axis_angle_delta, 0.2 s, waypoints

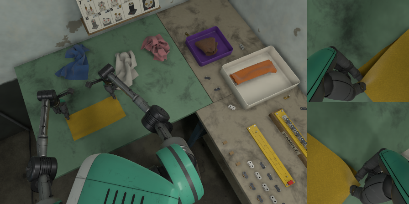R 567 -133 851, -56 -5 -83, 82 7 -56, 0, tips 14 37 124, 16 57 126, 7 43 73, -10 40 62, -22 39 56. L 567 129 851, -59 6 -81, -80 7 59, 0, tips 15 -39 125, 17 -54 126, 6 -43 73, -10 -40 62, -21 -39 57. Base. Camera -14 -92 2042, 35 -17 -92, -45 -89 0

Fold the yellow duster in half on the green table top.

right position: 0.3 0.1 0.1; rotation: 0.33 0.94 -0.10 0.1; gripper: 0.6; thumb: 0.1 -0.4 0.0; index: 0.0 0.5 -0.1; middle: 0.0 0.1 0.1; ring: 0.0 0.0 0.2; little: 0.0 0.0 0.2
left position: 0.4 0.0 0.2; rotation: -0.12 0.99 0.11 0.1; thumb: 0.0 0.3 -0.1; index: -0.1 -0.4 -0.1; middle: 0.0 0.0 0.0; ring: 0.0 0.0 0.2; little: 0.0 0.0 0.2
base: 0.0 0.0 0.0
